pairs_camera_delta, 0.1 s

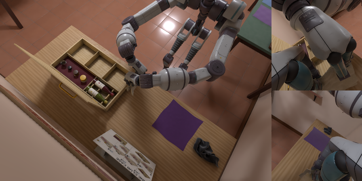R 25 -116 1321, -8 40 91, 78 59 -19, 0, tips 19 44 154, 30 61 154, 6 61 154. L -31 -52 1290, -8 40 91, 78 59 -19, 0, tips 22 -44 154, 29 -63 155, 6 -64 155. Base. Camera 2197, 8 -40 -91

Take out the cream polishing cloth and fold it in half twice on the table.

R: position x=-20 y=-12 z=+2 rotation rx=+0.1 ry=+0.0 rz=+0.0 thumb thumb_x=+3 thumb_y=+18 thumb_z=-5 index index_x=-1 index_y=-8 index_z=-3 middle middle_x=+1 middle_y=-4 middle_z=-2 | L: position x=-20 y=-12 z=+2 rotation rx=-0.2 ry=-0.2 rz=+0.0 thumb thumb_x=+1 thumb_y=-19 thumb_z=-6 index index_x=+0 index_y=+12 index_z=-4 middle middle_x=+0 middle_y=+6 middle_z=-2 | base forward=+0 left=+0 turn_left=+0.0
